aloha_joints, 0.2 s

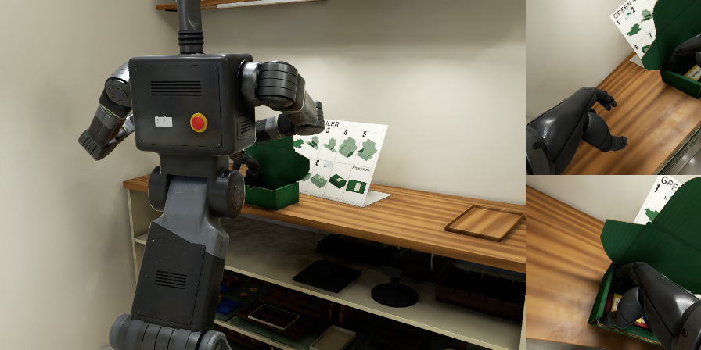R joints 68 2 -103 86 29 -86 125, 458 84 880, 12 17 -98, 90 -43 3, 57, tips 15 10 124, 23 83 126, 6 83 126, -10 40 66, -21 40 59. L joints 28 46 -15 96 66 -70 -14, 509 306 986, 5 -12 -99, -85 51 -10, 62, tips 15 -8 125, 24 -86 126, 6 -86 125, -10 -41 66, -21 -39 60. Torso joints 390. Base. Camera -1179 -662 1367, 90 37 -25, 37 -93 -3
[0.484, 0.802, -0.261, 1.675, 1.156, -1.214, -0.251, 0.65, 0.015, -0.008, 0.125, 0.024, -0.086, 0.126, 0.006, -0.086, 0.125, -0.010, -0.041, 0.066, -0.021, -0.039, 0.060, 1.190, 0.028, -1.794, 1.503, 0.499, -1.499, 2.185, 0.60, 0.015, 0.010, 0.124, 0.023, 0.083, 0.126, 0.006, 0.083, 0.126, -0.010, 0.040, 0.066, -0.021, 0.040, 0.059, 0.390, 0.000, 0.000, 0.000]

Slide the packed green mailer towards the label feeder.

[0.483, 0.803, -0.260, 1.673, 1.158, -1.214, -0.253, 0.65, 0.015, -0.008, 0.125, 0.024, -0.085, 0.126, 0.006, -0.086, 0.125, -0.010, -0.041, 0.066, -0.021, -0.039, 0.059, 1.190, 0.026, -1.794, 1.501, 0.500, -1.499, 2.185, 0.60, 0.016, 0.010, 0.125, 0.023, 0.083, 0.126, 0.006, 0.082, 0.126, -0.010, 0.040, 0.066, -0.021, 0.039, 0.058, 0.390, 0.000, 0.002, 0.000]
